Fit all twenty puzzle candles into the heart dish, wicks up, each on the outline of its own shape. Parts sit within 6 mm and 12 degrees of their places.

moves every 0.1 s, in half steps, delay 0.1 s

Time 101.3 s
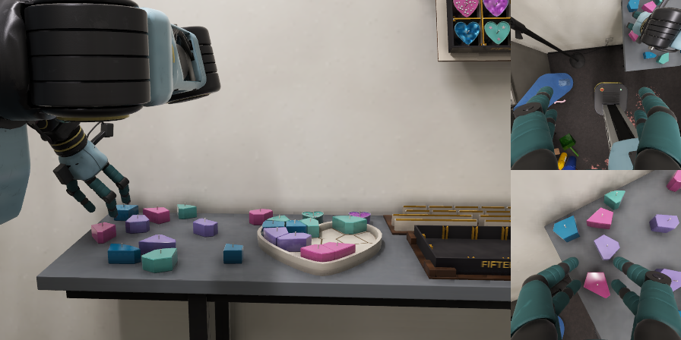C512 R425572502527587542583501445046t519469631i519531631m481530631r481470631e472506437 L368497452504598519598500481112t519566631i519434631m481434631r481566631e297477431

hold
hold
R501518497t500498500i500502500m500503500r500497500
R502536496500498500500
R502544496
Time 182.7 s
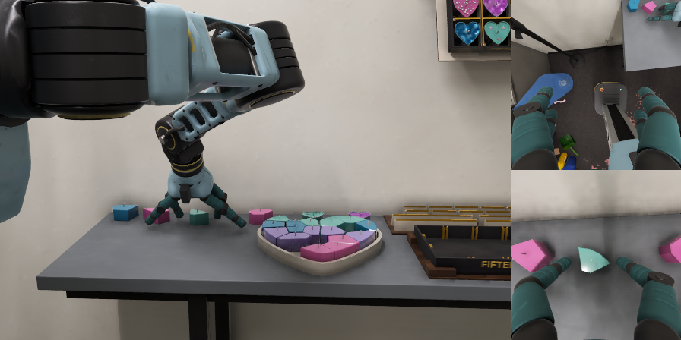C512 R466584514505589545599501488065t519456630i519537631m481592615r481408615e499506428 L368497452503598519598500481112t519566631i519434631m481434631r481566631e297476431

Rt500509501i500496500
Rt500506500
hold
hold
hold
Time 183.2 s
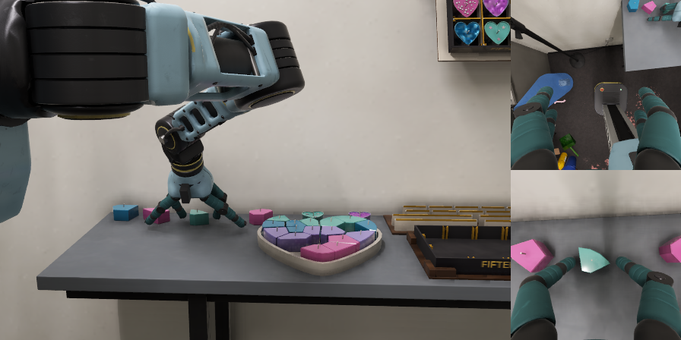C512 R466584514505589545599501488053t519466631i519535631m481592615r481408615e499506428 L368497452503598519598500481112t519566631i519434631m481434631r481566631e297476431

R501488497
R501476497
R501460497
R501450497
R501444497
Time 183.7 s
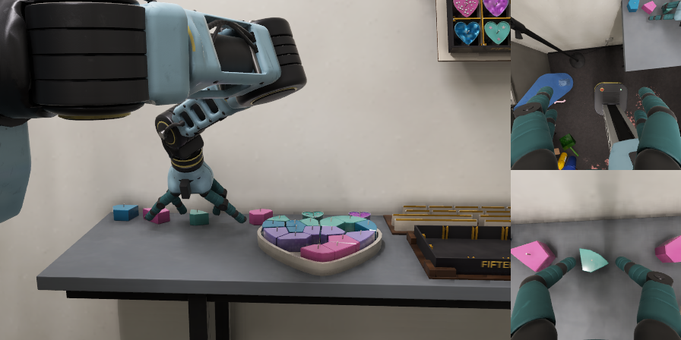C512 R467581514505589545599501488053t519466631i519534631m481592615r481408615e499505427 L368497452503598519598500481112t519566631i519434631m481434631r481566631e297476431

R502446499
R500460500
hold
hold
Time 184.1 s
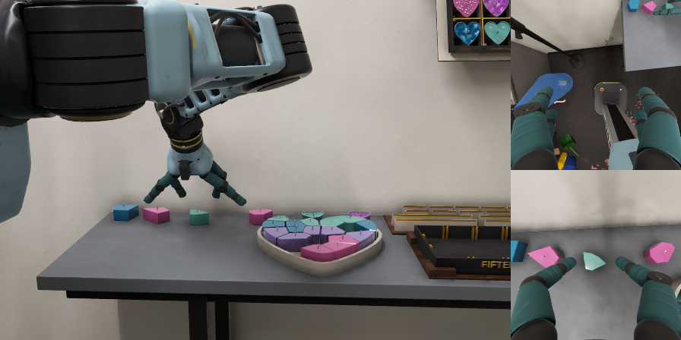C512 R467573514505589545599501488052t519466631i519534631m481592615r481408615e501501426 L368497452503598519598500481112t519566631i519434631m481434631r481566631e297476431

hold
hold
R499490503503486501500t500505500i500495500m500463516r500538516
R499484510503470501500
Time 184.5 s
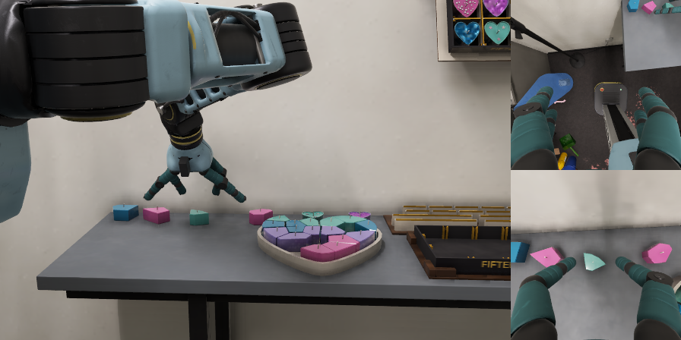C512 R467572514505589545599501489052t519466631i519534631m481591616r481409616e501501426 L368497452503598519598500481112t519566631i519434631m481434631r481566631e297476431

R498484520504452500500t500505500i500495500
R497488525506438501500t500503500i500496500m500482503r500519503
R495494529506428501500m500487500r500515501
R494500528507428503500m500488500r500513500
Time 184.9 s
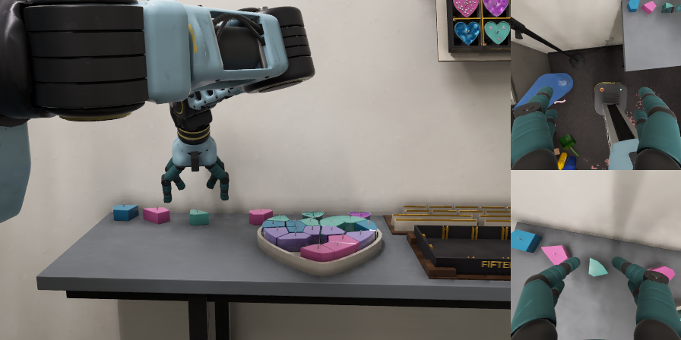C512 R466570517494588546599501512042t519471631i519529631m481556631r481445631e502502426 L368497452504598519598500480112t519566631i519434631m481434631r481566631e297476431

R495508522507440503500m500489500r500512500
R495514515506456501500m500488500r500512500
R497514507m500488500r500512500
R498508501503488501500m500488500r500512500
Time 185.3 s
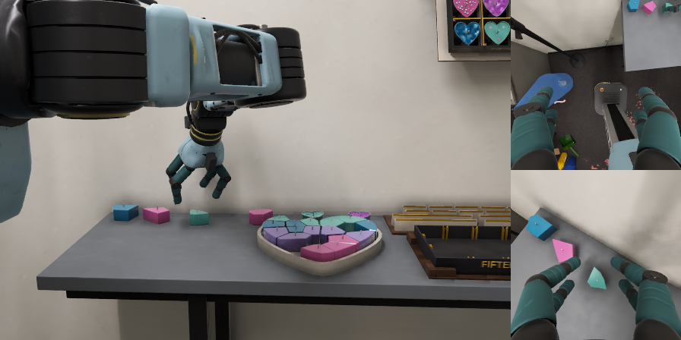C512 R465571522475587543587501549040t519472631i519528631m481540631r481462631e500507427 L368497452503598519598500481112t519566631i519434631m481434631r481566631e297476431

Rt500501500i500498500m500499500r500501500
R501498497t500506499i500491498m500494499r500506499
Rt500500501i500501500m500495500r500504500
Rt500498500m500495500
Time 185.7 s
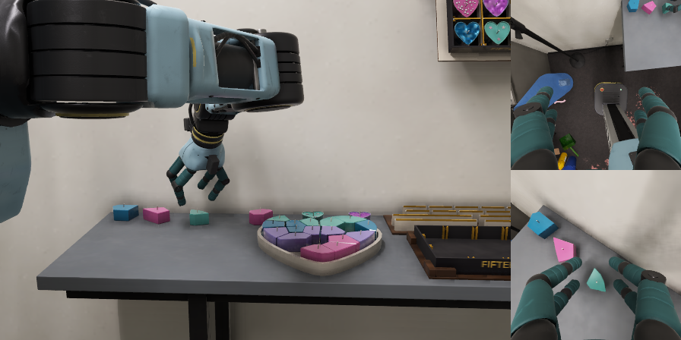C512 R465572522473586543586501551032t519475631i519524631m481533631r481469631e500509427 L368497452503598519598500481112t519566631i519434631m481434631r481566631e297476431

R500502500500514500500m500497500
R502508503500536500500t500499500i500502500m500498500
R502516503500544500500
R502524503500532500500
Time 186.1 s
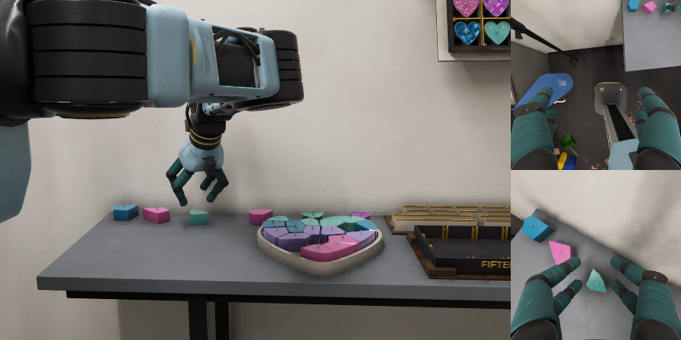C512 R465573522477587544589501545039t519472631i519528631m481529631r481472631e499508427 L368497452503598519598500481112t519566631i519434631m481434631r481566631e297476431

R500528500
R500532500
R499526498
hold
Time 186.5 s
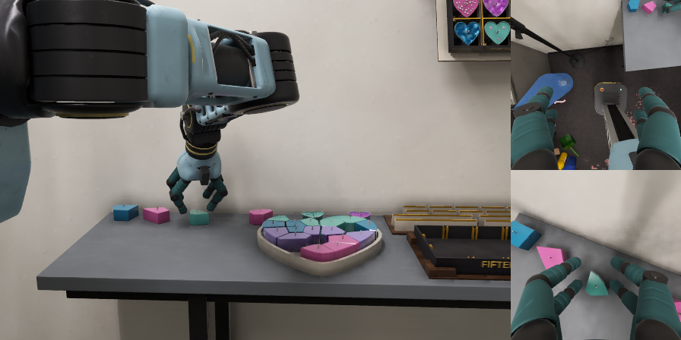C512 R465578523483587547595501532039t519472631i519528631m481528631r481472631e498509428 L368497452503598519598500481112t519566631i519434631m481434631r481566631e297476431

hold
hold
hold
Rm500492500r500508500
hold
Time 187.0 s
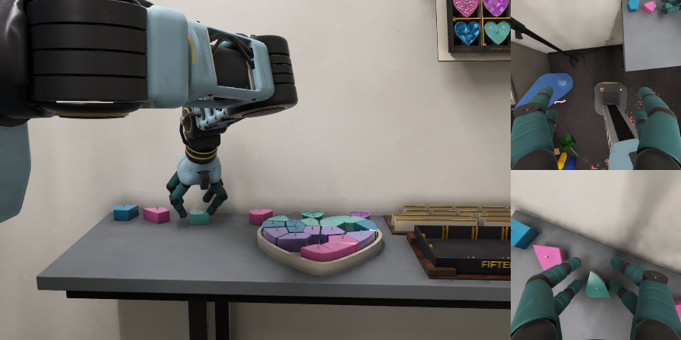C512 R465579523483587547595501532039t519472631i519528631m481528631r481472631e497510428 L368497452503598519598500481112t519566631i519434631m481434631r481566631e297476431

Rm500493500
hold
Rm500496500r500504500
Rm500494500r500506500
Rm500493499r500507499
Rm500492498r500508498
Rm500491497r500509497
Rm500491496r500510496
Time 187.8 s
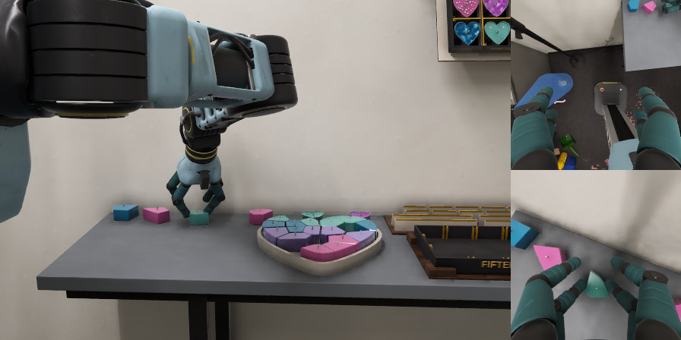C512 R465579523483587547595501532039t519472631i519528631m481521632r481479632e497510428 L368497452503598519598500481112t519566631i519434631m481434631r481566631e297476431

hold
hold
R501486497
R501470497
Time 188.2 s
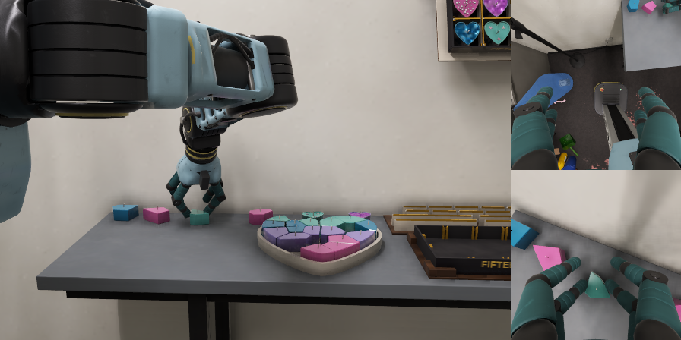C512 R465579523483587547595501532039t519472631i519528631m481521631r481480631e497510428 L368497452503598519598500481112t519566631i519434631m481434631r481566631e297476431

R501452497
R505440497
R528440488500496500500
R556448477500492500500
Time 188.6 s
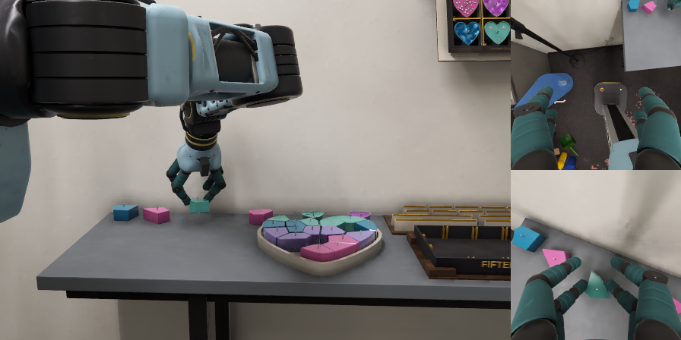C512 R465572523483587547595501532039t519472631i519528631m481521631r481480631e499507427 L368497452504598519598500481112t519566631i519434631m481434631r481566631e297476431

R594462463500486500500
R624476449500482500500
R642488440500478500500e571502432
R648498439498476501500e558506438
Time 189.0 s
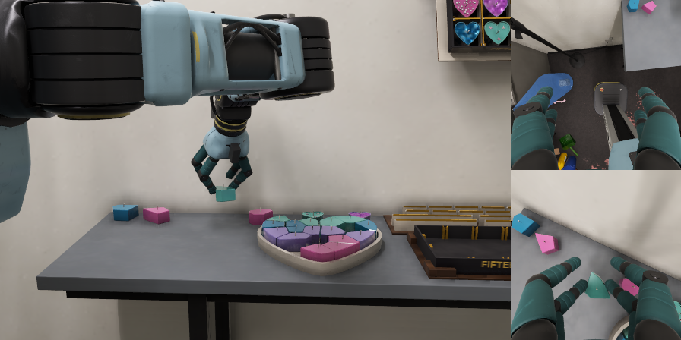C512 R481565517480586546592501539039t519472631i519528631m481521631r481480631e508504421 L368497452504598519598500480112t519566631i519434631m481434631r481566631e297477431

R646504440498476501500
R639508447500478500500
R614512455500482500500
R582516466500486500500
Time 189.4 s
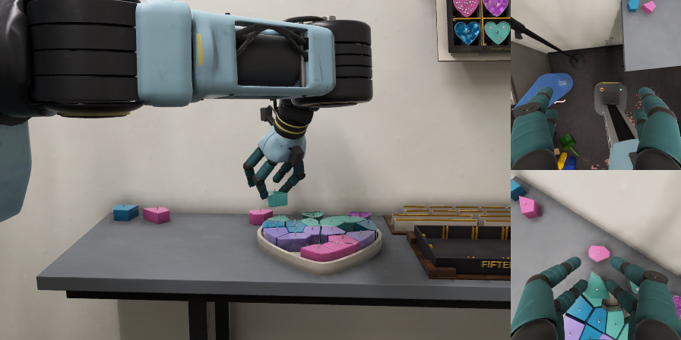C512 R506566508474587543586501551039t519472631i519528631m481521631r481480631e518506410 L368497452503598519598500481112t519566631i519434631m481434631r481566631e297476431

R546512479
R520506490
hold
hold
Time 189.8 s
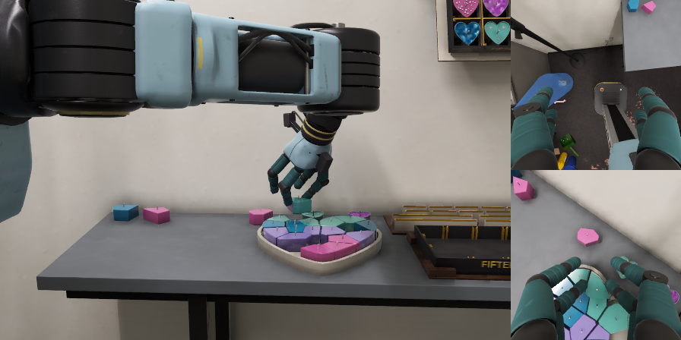C512 R514568505471586541583501555039t519472631i519528631m481521631r481480631e519508408 L368497452503598519598500481112t519566631i519434631m481434631r481566631e297476431

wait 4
R496498498
hold
hold
hold
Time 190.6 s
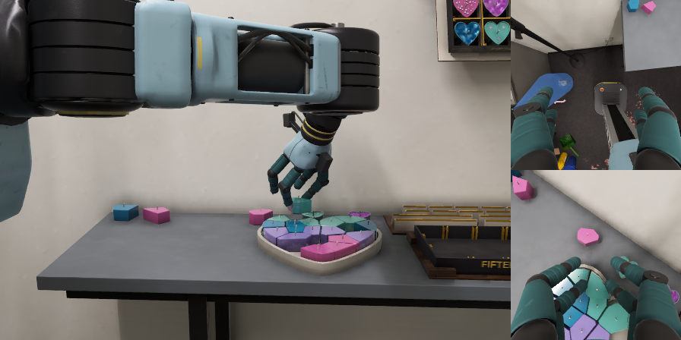C512 R514568505471586541583501555039t519472631i519528631m481521631r481480631e519508408 L368497452503598519598500480112t519566631i519434631m481434631r481566631e297476431

R496502500500498500500
R494508501500494500500
R494512501
R496512500
R498510497
